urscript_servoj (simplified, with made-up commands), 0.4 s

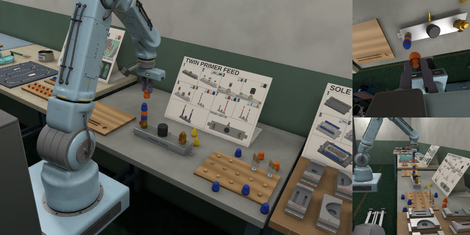R joints -8 19 3 111 -17 58 -3, 493 82 218, 0 0 -100, -1 -100 0, 17. Torso joints 507. Base. Camera -341 -562 662, 76 45 -47, 54 -84 7
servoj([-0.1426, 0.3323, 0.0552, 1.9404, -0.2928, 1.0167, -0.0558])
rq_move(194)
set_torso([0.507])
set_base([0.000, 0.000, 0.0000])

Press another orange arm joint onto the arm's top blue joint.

servoj([-0.1745, 0.3709, 0.0614, 1.9070, -0.2941, 1.0080, -0.0140])
rq_move(226)
set_base([0.000, 0.000, -0.0003])
